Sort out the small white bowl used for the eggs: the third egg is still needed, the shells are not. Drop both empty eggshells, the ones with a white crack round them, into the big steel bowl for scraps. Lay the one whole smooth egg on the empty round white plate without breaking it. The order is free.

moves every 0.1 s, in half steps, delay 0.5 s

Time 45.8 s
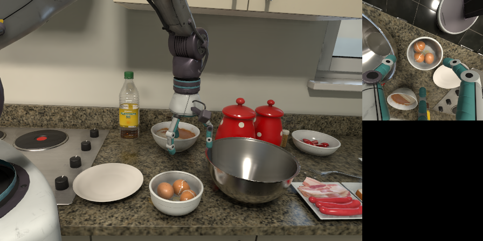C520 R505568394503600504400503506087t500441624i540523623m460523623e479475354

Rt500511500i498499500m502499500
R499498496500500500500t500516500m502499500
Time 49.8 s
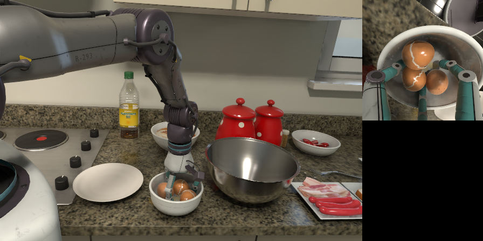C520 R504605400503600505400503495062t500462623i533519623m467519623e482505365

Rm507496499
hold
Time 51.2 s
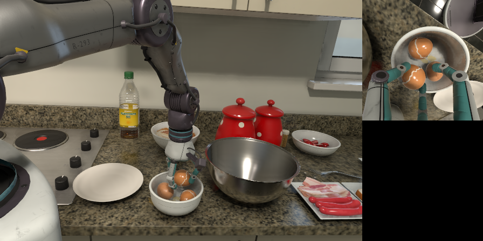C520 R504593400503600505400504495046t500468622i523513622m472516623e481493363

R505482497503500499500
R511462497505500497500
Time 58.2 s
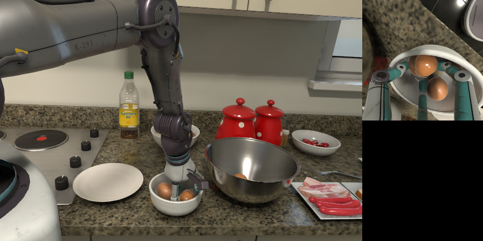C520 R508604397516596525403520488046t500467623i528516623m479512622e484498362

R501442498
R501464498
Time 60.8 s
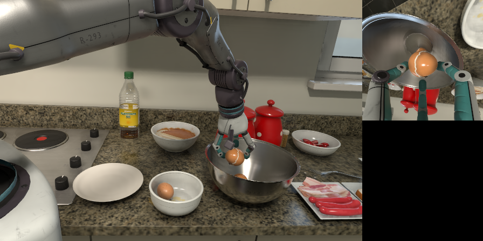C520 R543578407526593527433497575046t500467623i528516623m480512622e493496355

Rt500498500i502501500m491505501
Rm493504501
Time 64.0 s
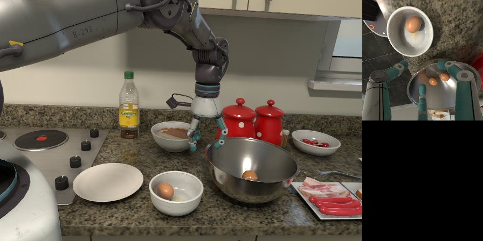C520 R516570403500600500573500569060t500463623i532519623m468518623e485491359

R467530491489534501500
R471530492491530501500
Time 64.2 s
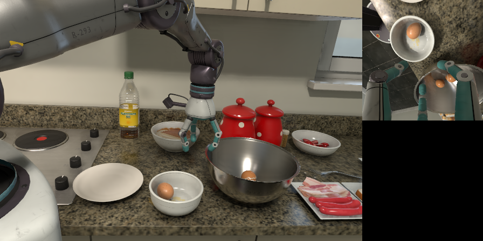C520 R513571403498600497581503559060t500463624i532519623m468518623e484491361

R479524493494522500500
R491512495
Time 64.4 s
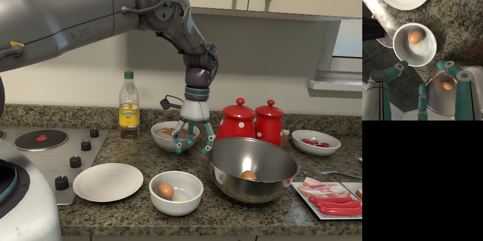C520 R509573402496600494587506548060t500464624i532518623m468518623e482492362

hold
hold
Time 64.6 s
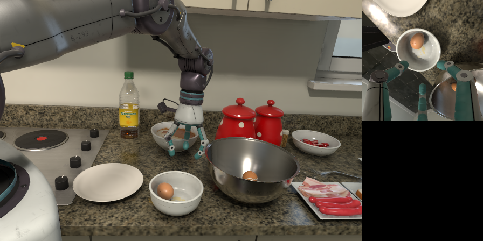C520 R505577402495599491593508536059t500464624i531518623m469518623e481494363

R496518494499498502500
R490538492497498501500
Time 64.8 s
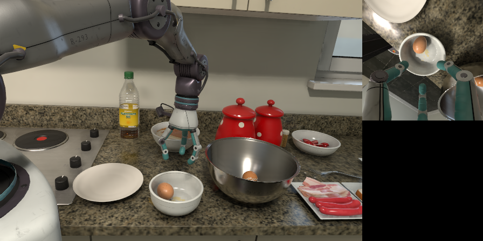C520 R503580401493599489596509528058t500464624i531518623m469518623e481495364

R486558491497498501500
R485568489497496501500
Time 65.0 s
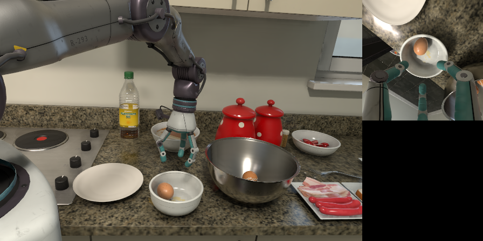C520 R502580401493599489596509527058t500464624i531518623m469518623e480496364

R487566487497496501500
R491556489
R496546492
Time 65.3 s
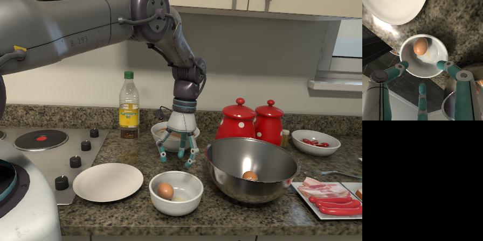C520 R502583401493599488596510527058t500464624i531518623m469518623e480498365

R497538495500500500500
R497532495
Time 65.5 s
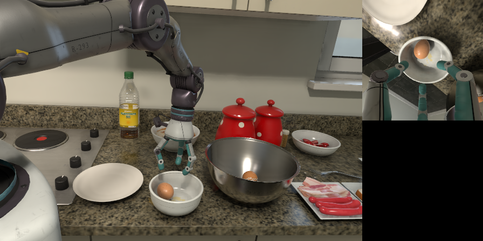C520 R500590400492599487595511528058t500464624i531518623m469518623e480503366

R499526496
R499514496
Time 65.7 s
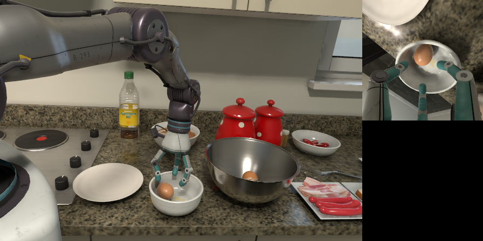C520 R499597399492599485595512529058t500464624i531518623m469518623e480508367

hold
hold
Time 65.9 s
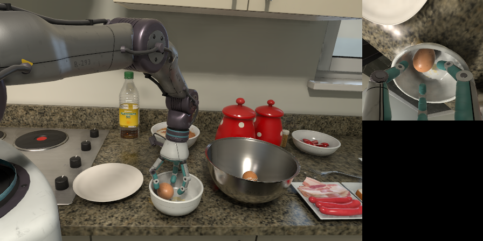C520 R499602399492599485595512529058t500464624i531518623m469518623e480511367

Rt500506500i496497500m504498500
R499500497
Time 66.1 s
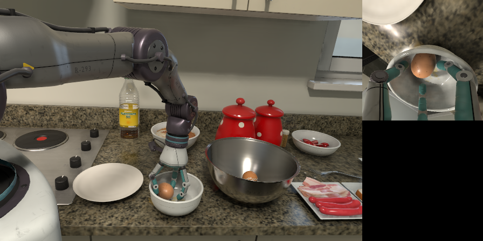C520 R498605398492599485595512529058t500464624i531518623m469518623e480514367

Rt500506500i496497500m504498500
Rt500501500i499500500m504498500
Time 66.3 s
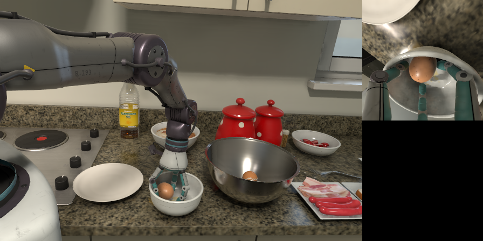C520 R498606398492599485595512529058t500465623i531518623m469518623e480514367

Rt500503499i498499499m502499500
Rt500506498i493496498m505497499
R501496498
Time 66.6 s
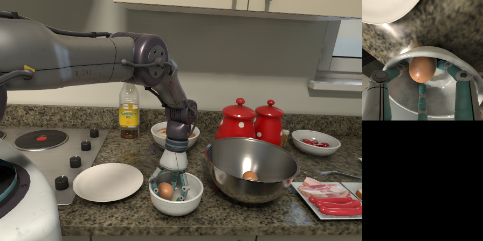C520 R498606398492599485595512529054t500468624i529517623m471517623e480515367

R501482498t500506499i492496499m504498499
R499462496
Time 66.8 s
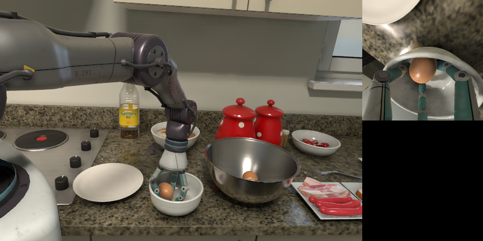C520 R498606398492599485595512529050t500469624i528516623m473516623e480515367

R499442496
R499432496i493496498
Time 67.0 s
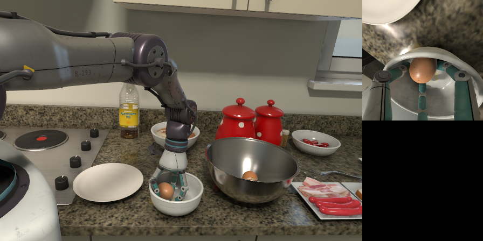C520 R498606398492599485595512529049t500470623i529516623m474515623e480515367

R501432498
R501440498
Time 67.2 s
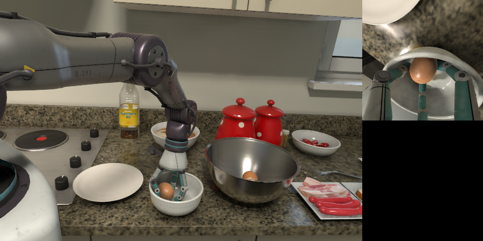C520 R498606398492599485595512529045t500470623i528516623m477513622e480513367

R499464497
R499486496
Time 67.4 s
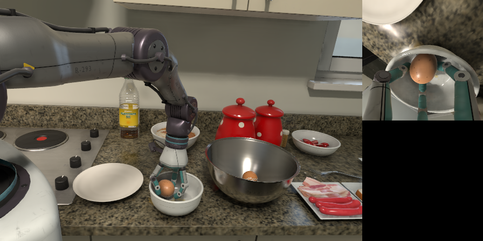C520 R498601398492599485595512529044t500471623i528516623m478513622e480508367

hold
hold
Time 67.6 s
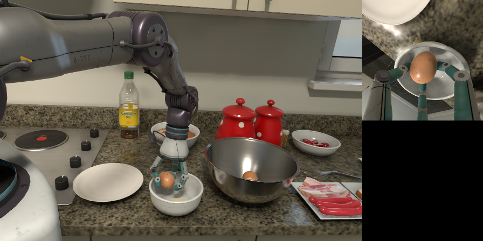C520 R498594398492599486595512529044t500471623i528516623m478512622e480502366

R479496506
R453492514501500498500
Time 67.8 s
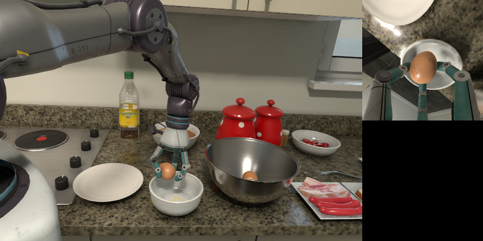C520 R498588398492599486595512529044t500470623i528516623m478512622e479498365

R429490523501500496500
R415494527501500496500
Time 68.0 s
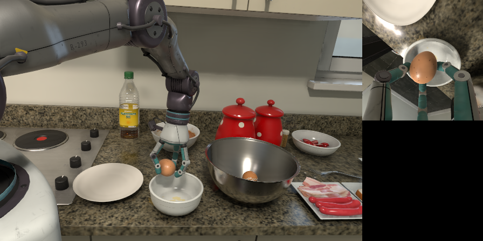C520 R498588398492599485595512529044t500470623i528516623m478512622e479498365

R410500529501500496500
R413504528501500496500
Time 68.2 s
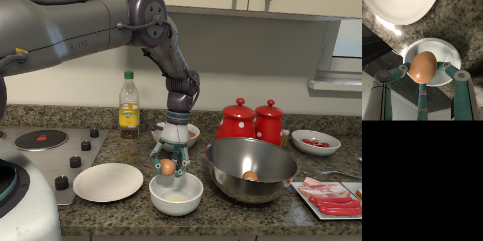C520 R497587399492599485595512529044t500470623i528516623m478512622e478498366

R417516527501500496500
R424528525501500496500
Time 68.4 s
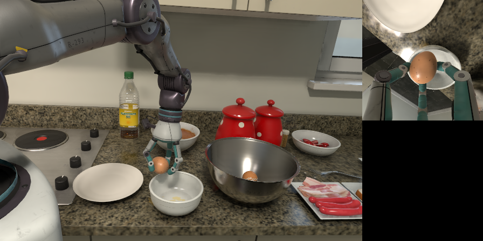C520 R489587402493599485595511529044t500470623i528516623m478512622e474496368

R436540521
R449548515503498499500
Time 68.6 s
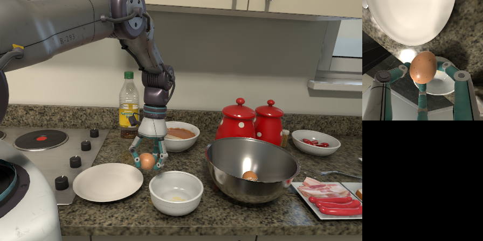C520 R479587405495599486595509529044t500470623i528516623m478512622e467495370

R463548509
R475540506503500499500
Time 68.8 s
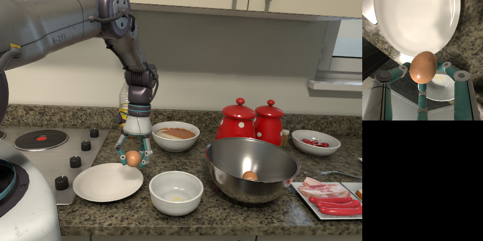C520 R470588409497599486595507529044t500470623i528516623m478512622e461497372

R489522503
hold
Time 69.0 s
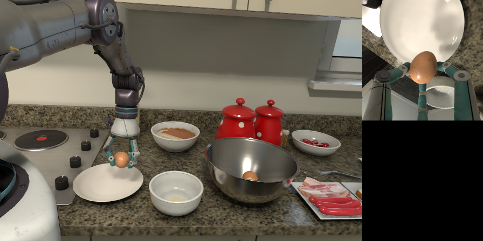C520 R462592412498599486595506529044t500470623i528516623m478512622e456501374

hold
R501498496
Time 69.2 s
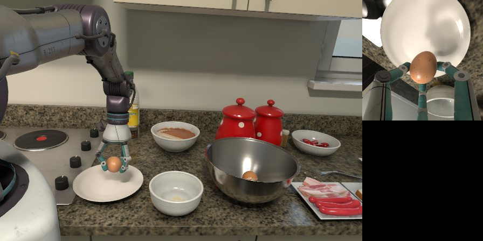C520 R458598413498599486595506530044t500470624i528516623m478512622e453507375

R501500496
R501510496
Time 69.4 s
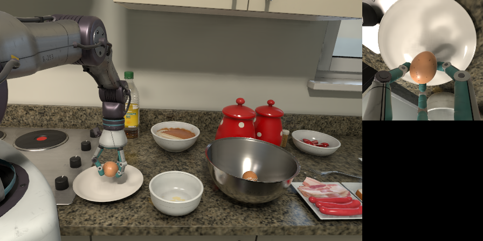C520 R456601414499599487595505530044t500470624i528516623m478512622e452510376

R501520498
R499522497
R499518497
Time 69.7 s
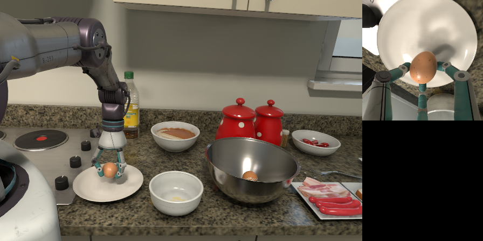C520 R456601414499599487595505530044t500470624i528516623m478512622e452509376

R499514496
R501510496
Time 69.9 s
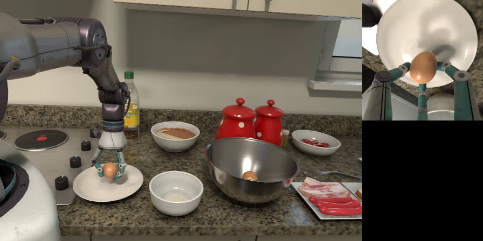C520 R457602414499599487595505530044t500470624i528516623m478512622e452510376

hold
hold
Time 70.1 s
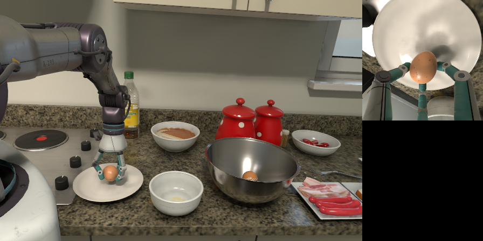C520 R457605414499599487595505530044t500470624i528516623m478512622e452513376

hold
Rt500503499i497499499
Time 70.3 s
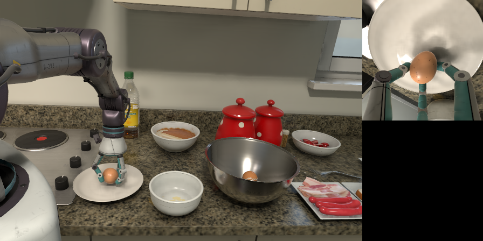C520 R456606414499599487595505530044t500470624i528516623m478512622e452515376

Rt500501500i499500500
Rt500498500i502501500m498501500
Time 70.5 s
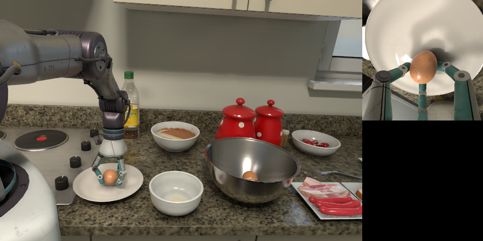C520 R457607414499599487595505530044t500471623i527516623m478512622e452515376

Rt500495500i503502500m496502500
Rt500489500i509505500m489506501
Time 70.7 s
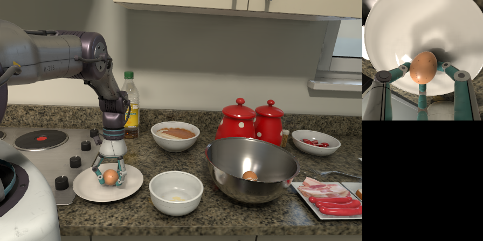C520 R457607414499599487595505530044t500471623i527516623m478512622e452515376

Rm489506501
Rt500495500i505503500
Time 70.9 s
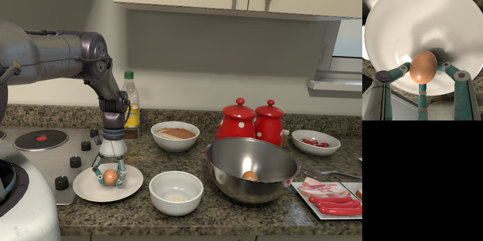C520 R457607414499599487595505530045t500470623i528516623m478512622e452515376

Ri499500500
R499488497m498501500
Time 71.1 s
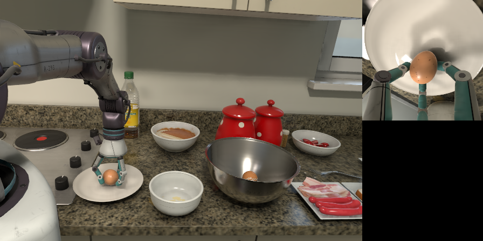C520 R457607414499599487595505530048t500468624i529517623m477513622e452515376

R500468500
R500446500
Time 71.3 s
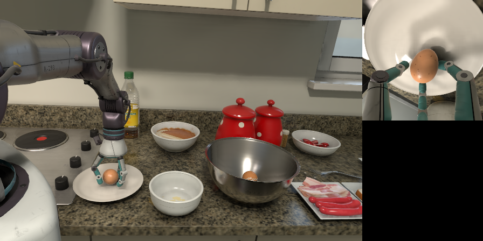C520 R457607414499599487595505530062t500461624i535520623m470517623e452515376

R500430500
R501420498
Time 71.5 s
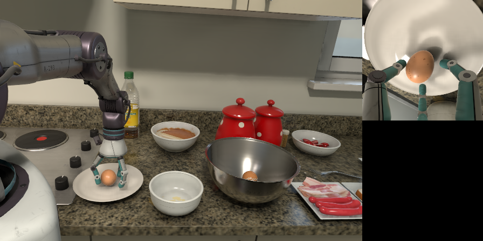C520 R457607414499599487595505530067t500460624i536521623m467519623e452515376

R501414498
R499418497
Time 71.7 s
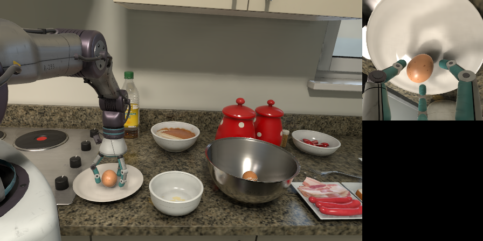C520 R457604414499599487595505530066t500460624i534520623m466519623e452513376

R499434497
R499456496
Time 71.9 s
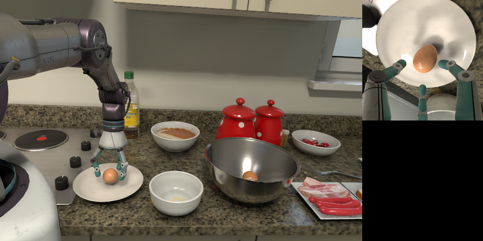C520 R457597415499599487595505530066t500460624i534520623m466519623e452507375

hold
hold
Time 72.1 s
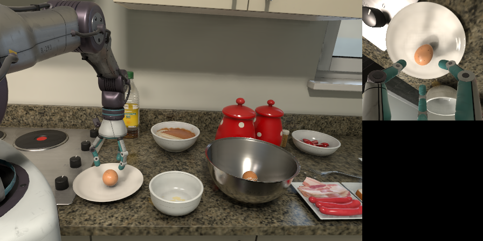C520 R457588415499599487595505530066t500460624i534520623m466519623e452499374

hold
hold
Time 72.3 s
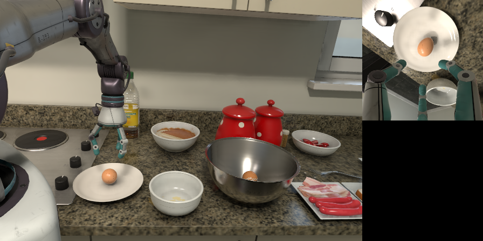C520 R457581415499599487595505530066t500460624i534520623m466519623e452494373

hold
hold
